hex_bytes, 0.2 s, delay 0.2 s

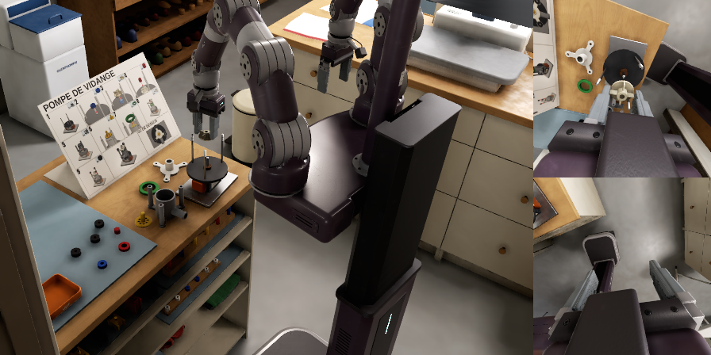R 247 849 1540, 0 100 0, 67 0 74, 94. L -114 957 1409, 0 100 1, 89 1 -46, 42. Base. Camera 1159, 4 62 78, 100 -6 0

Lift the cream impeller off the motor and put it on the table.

8008008008008008000008027FC802800800800A9B800800800
